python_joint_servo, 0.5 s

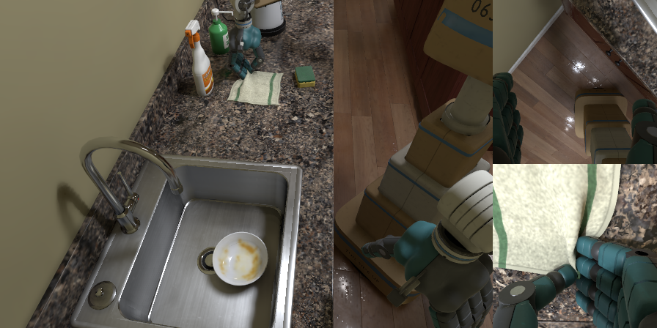R joints 3 64 69 -115 83 -154, 366 -692 898, 0 1 -100, 71 -70 -1, 0, tips 0 -11 177, 43 13 182, 14 13 182, -14 13 182, -43 13 182. L joints 53 15 63 18 -114 99, 652 241 1037, 0 0 -100, 0 -100 0, 156, tips 0 97 180, 43 -93 183, 14 -93 183, -14 -93 183, -43 -93 183. Torso joints 629. Camera 974 258 1650, -32 -56 -77, -81 58 -8
right.servo_j([0.045, 1.122, 1.197, -2.002, 1.447, -2.692])
right.gripper.move(0.000)
right.move_thumb(0.000, -0.011, 0.177)
right.move_index(0.043, 0.013, 0.182)
right.move_middle(0.014, 0.013, 0.182)
right.move_ring(-0.014, 0.013, 0.182)
right.move_little(-0.043, 0.013, 0.182)
left.servo_j([0.928, 0.268, 1.101, 0.309, -1.996, 1.731])
left.gripper.move(0.156)
left.move_thumb(0.000, 0.097, 0.180)
left.move_index(0.043, -0.093, 0.183)
left.move_middle(0.014, -0.093, 0.183)
left.move_ring(-0.014, -0.093, 0.183)
left.move_little(-0.043, -0.093, 0.183)
torso.move(0.629)

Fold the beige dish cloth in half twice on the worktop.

right.servo_j([0.045, 1.146, 1.233, -1.987, 1.471, -2.647])
right.move_thumb(0.000, 0.002, 0.171)
right.move_index(0.043, 0.007, 0.180)
right.move_middle(0.014, 0.007, 0.180)
right.move_ring(-0.014, 0.007, 0.180)
right.move_little(-0.043, 0.007, 0.180)
left.servo_j([0.928, 0.269, 1.102, 0.310, -1.996, 1.731])
